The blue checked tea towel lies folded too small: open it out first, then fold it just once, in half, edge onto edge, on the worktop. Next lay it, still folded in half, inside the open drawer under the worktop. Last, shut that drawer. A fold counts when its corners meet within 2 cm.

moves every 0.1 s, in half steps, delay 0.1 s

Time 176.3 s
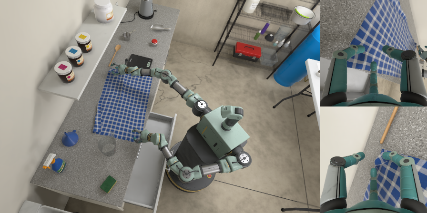C559 R432843545421542544537591480048t500468646i528516647m472516647e545800496 L489846392434564540445423533048t500532647i528484647m472484647e571809312

hold
R532482495497498497500
R561468490496494493500 L506496499500498500500
R596450488493490489500e612500574 L508496498500496500500
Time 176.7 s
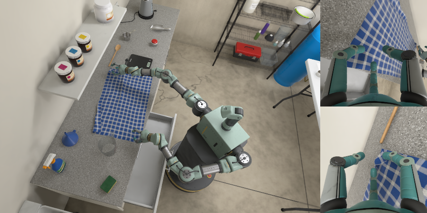C559 R433843545421543544537590480048t500468646i528516647m472516647e546800497 L489846392434564540445423533048t500532647i528484647m472484647e572809312

R613442484493486487500e624512572 L510494500498492500500
R623444481492484485500e623518561 L510496498500490500500
R627454480494484485500e621516550 L510496498500486498500
R631474479494486485500e616510540 L511498495500484498500
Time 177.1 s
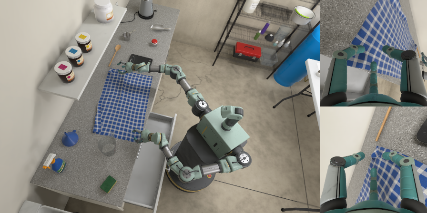C559 R450835543422550537545587479048t500468646i528516647m472516647e566801510 L490846392433564537444423532048t500532647i528484647m472484647e571808313

R633490479494486485500e615504533 L513498495500482498500
R635502480494488485500e613504525 L515498494498478499500
R635508480494488485500e615498518 L517498494500476498500
R635512480494488485500e616494512 L518496496498476499500
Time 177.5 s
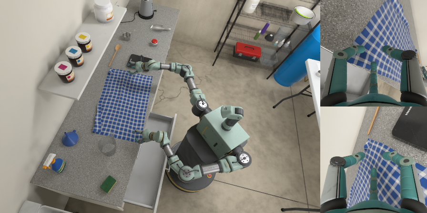C559 R471833539424557530554582480048t500468646i528516647m472516647e587802516 L492846391431565530440424526048t500532647i528484647m472484647e571808314

R635514481494488485500e614492506 L516496496500478498500
R633514481494488485500e607492500 L514496497500480498500
R629512482494490485500e603488494 L511496495500484498500
R621510482494490485500e594482490 L509496496500486498500
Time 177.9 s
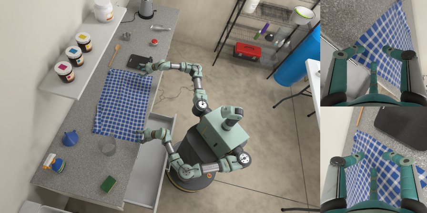C559 R493835536427564524561577482048t500468646i528516647m472516647e607802517 L494846390428566520436425518048t500532647i528484647m472484647e571808316

R609512485495490487500e589484487 L507500496500490500500
R595508486495492489500e575488486 L508500498500492500500
R578506490496494491500e556492487
R552502492
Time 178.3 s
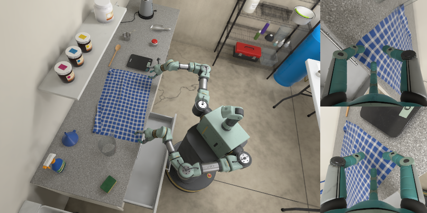C559 R512838533431570518568572483048t500468646i528516647m472516647e623799515 L495846389427567515435425514048t500532647i528484647m472484647e570808317

hold
hold
hold
hold
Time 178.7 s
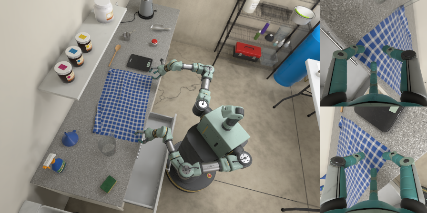C559 R518838532432572516570570483048t500468646i528516647m472516647e628799514 L495846389427567515435426513048t500532647i528484647m472484647e570807318

hold
R504496499
hold
R502498501
R500498502
hold
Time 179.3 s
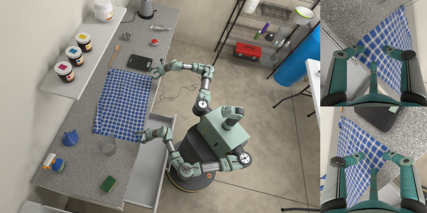C559 R518839533433572516570569483048t500468646i528516647m472516647e628799514 L495846389427567515435426513048t500532647i528484647m472484647e570807318

hold
hold
R495510497500498500500 L500502500500498500500
R487522497500496498500 L498506500500496500500
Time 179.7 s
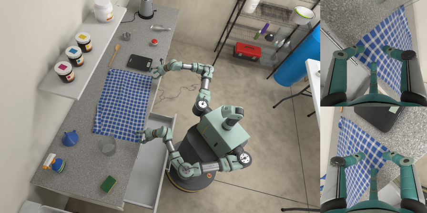C559 R518839533433572516570569483048t500468646i528516647m472516647e628799514 L495846389427567515435426513048t500532647i528484647m472484647e570807318

R478538495499494496500 L497512503
R475544498499494496500 L495516503500496500500
R472548496499494496500 L495518503500496500500
R474546496499494496500e465528506 L495518503500496500500
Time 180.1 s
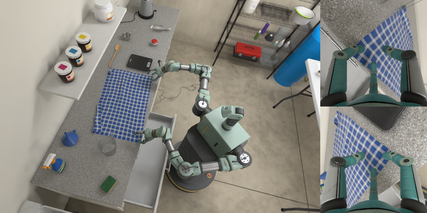C559 R514845532433573514572568485048t500468646i528516647m472516647e624801515 L494849390427567513434426512048t500532647i528484647m472484647e570808319

R483536496 L499516502
R491526498 L500514500
R500516498 L502512500
R504512499 L503510497
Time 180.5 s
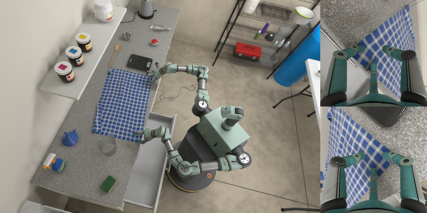C559 R511852532434575512573567486048t500468646i528516647m472516647e620804516 L493852390427567512434426511048t500532647i528484647m472484647e570811321

R504506499 L504508499
hold
R502500500 L502502500
Li500498500m500498500
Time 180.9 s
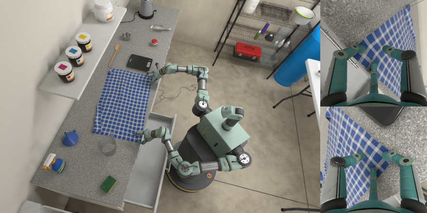C559 R511853532434574512573567487047t500468646i527515647m472515647e620805516 L493853390427567512434426511047t500532647i528486646m472486646e570812321

Rm500502500
Ri501501500 Li500497500m500497500
R503500495t500504500i495498500m505499500 L505502503t500494499i496501500m505501500
R504502489 L508504508m504501500
R507504484t500504500i495498500m504499500 L511506512t500494500m504501501
R507504484t500504500i495498500m504498500 L511504512t500495500i496500501m504501501
R505504488t500504500i495498500m504499500 L509504510t500495500i496500501m504501501
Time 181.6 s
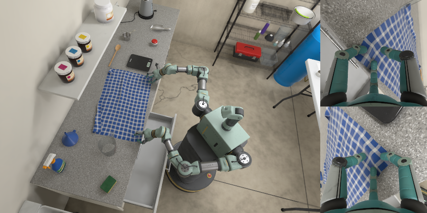C559 R511854531434574512573567487038t500472646i523512647m477512646e620805515 L493854391427567512434426511037t500527646i524488646m477488646e570812322

R504502491t500504500i495499500m503499501 L509504510t500495500i496500501m504501501
R504502491t500504500i496499500m503500501 L508504508t500495500i495500500m504501500
R504502491t500504500i496499500m503500501 L508504508t500495500i495500500m505501500
R504502491t500504501i496499501m503499501 L508504508t500495500i496500500m504501500
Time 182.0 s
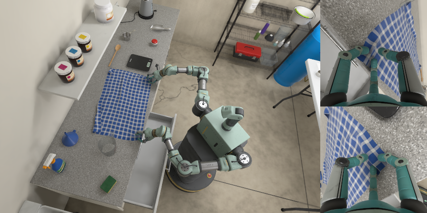C559 R512854529434574512573567487026t500477646i518509646m482509646e621806515 L494854392427567512434426511025t500520647i520491646m483492646e570812323

R504502491t500504501i496499501m503499501 L508504508t500495500i496500501m504501501
R506502490t500505500i496499500m503499501 L508504508t500495500i496500501m504501501
R504502491t500506500i495499500m504499501 L508504506t500495500i496499501m504501501
R504502493t500506499i495499500m504499500 L505504505t500495500i496500501m504501500
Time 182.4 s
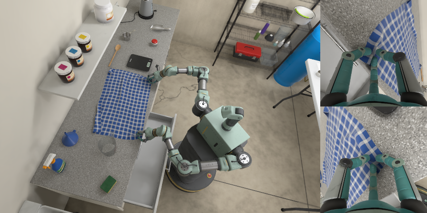C559 R512855528434574512573567487015t500482647i513506646m487506646e621806515 L495855394427567512434426511012t500514647i514495646m488495646e570813324

Rt500506500m504499501 Lt500495500i496500501m505501500
Rt500505500i495499500m504499500 Lt500495500i495500501m505501500
Rt500505500i494499500m505499500 Lt500495500i494500500m505501500
Rt500506500m506499500 Lt500494499i493500499m506502499
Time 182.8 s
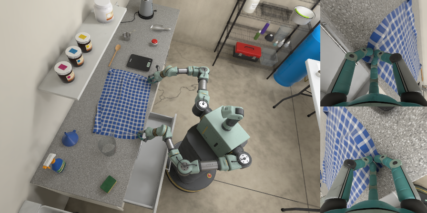C559 R512855527434574512573567487005t500489647i510503647m491503647e622806515 L496855394427567512434426511004t500509647i512497647m492497647e570813324

Rt500506499i492499499m507499499 Lt500493499i491501499m507502499
R500496500t500507499i497501499m508498499 L500498502t500494499m507502499
R498490500t500503499i494499498m506500498e496502501 L499490502t500493496i488503494m511504494
R496480501t500514492i480491488m519492488e492498502 L497480503t500481488i474511482m525512482
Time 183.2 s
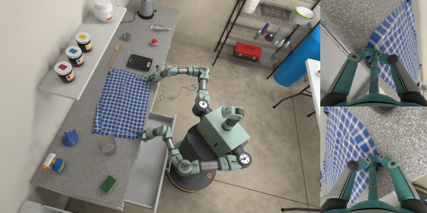C559 R513855527434574512573567487002t500492648i510503649m491502649e622806515 L496855394426567512434425511000t500506648i511498649m492498649e570813324

R494468501t500524484i468483476m531485475 L496468501t500472480i464517469m536519468
R496458501t500530478i462479464m537481464 L498458500t500470479i463518466m538521464
R500456500t500529479i463479465m537481465 L502456500t500471479i463518466
R502464500 L502464500m537523464
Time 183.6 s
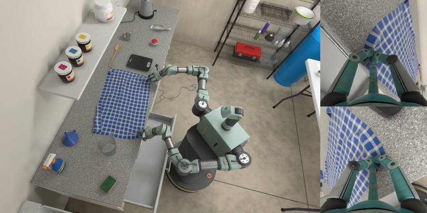C559 R511851527434575512573567487000t500495647i507503648m493502648e621804515 L495851395427567512434426511000t500502646i508498648m494495648e570810324

Ri464482467
hold
R502496500 L502496500
hold
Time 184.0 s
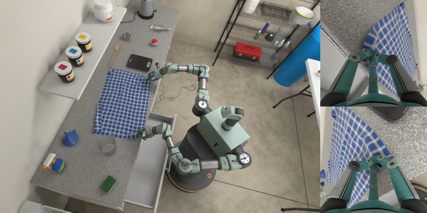C559 R511847527434574512573567487000t500496646i507501647m494504648e621801516 L494847395427567512434426511000t500502646i508498648m494494648e569808324

hold
hold
hold
hold
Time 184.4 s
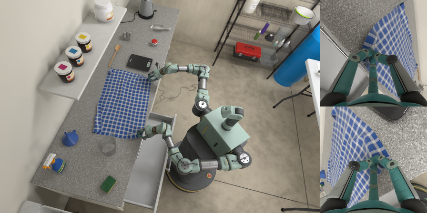C559 R511847527434574512573567487000t500497646i508502648m494504648e621801516 L494847395427567512434426511000t500502646i508498648m494494648e569808324

hold
hold
hold
hold
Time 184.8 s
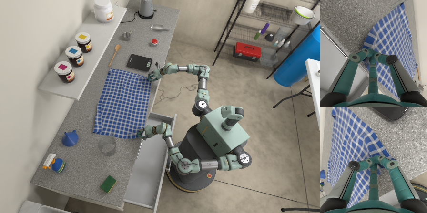C559 R511847527434574512573567487000t500497646i508502648m494504648e621801516 L494847395427567512434426511000t500502646i508498648m494494648e569808324

hold
hold
hold
hold
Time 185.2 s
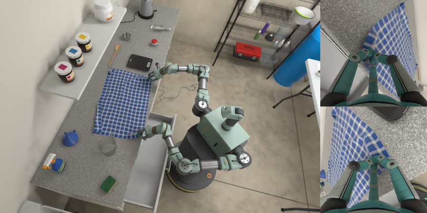C559 R511847527434574512573567487000t500497646i508502648m494504648e621801516 L494847395427567512434426511000t500502646i508498648m494494648e569808324

hold
hold
hold
hold
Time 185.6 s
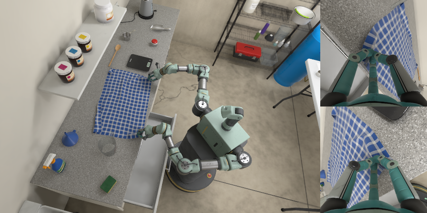C559 R511847527434574512573567487000t500497646i508501648m494504648e621801516 L494847395427567512434426511000t500502646i508498648m494494648e569808324

hold
hold
hold
hold
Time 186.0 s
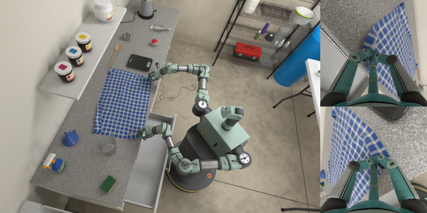C559 R511847527434575512573567487000t500497646i508502648m494504648e621801516 L494847395427567512434426511000t500502646i508498648m494494648e569808324

hold
hold
hold
hold
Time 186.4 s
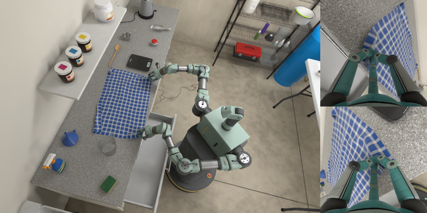C559 R511847527434574512573567487000t500497646i508501648m495505648e621801516 L494847395427567512434426511000t500502646i508498648m494494648e569808324

hold
hold
Rt500526481
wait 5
R500474502501500504500 L500474500501502506500
R501448504502500510500e504494499 L498448500503504512500
R499416506503502514500e512486499 L496416499504508518500
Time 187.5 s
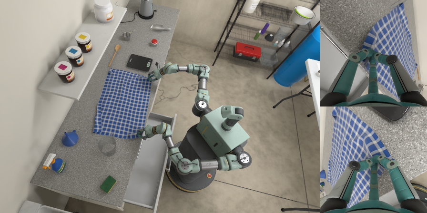C559 R511846527434574512573567487000t500497646i508501648m495505648e621801516 L494846395426566512435425511000t500502646i508498648m494494648e569808324

R499394506504502518500e512480499 L496396499505510521500
R499380506504502518500e510474500 L498380499506512523500
R501370506505502519500e510466498 L500370500506512525500e499462486
R505368505504502518500e507462496 L503368497506512525500e502450473
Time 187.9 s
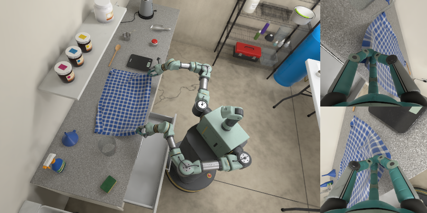C559 R510828528427567514566574487000t500497646i508501648m495505648e623798515 L493829395420557519445418512000t500502646i508498648m494494648e569802321

R509370504502502518500e507458496 L507370496507514523500
R511366502502502516500e507460496 L509366496507514523500
R513366501504500516500e500470498 L511364495507514523500
R513366501503500514500t500517489i473487480m524483480e482498504 L514368497507512523500
